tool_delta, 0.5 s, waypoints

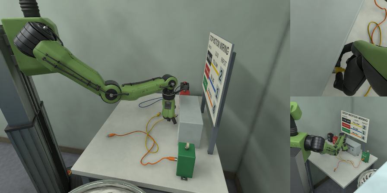R 140 508 733, 20 85 48, -24 52 -82, 0, tips 15 34 107, 26 54 107, 6 45 63, -10 43 56. Base. Camera 1406, -1 45 89, 100 2 0

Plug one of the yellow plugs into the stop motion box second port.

R503499501500500500499t507512493i495489493m500500500r500500500 B500500500
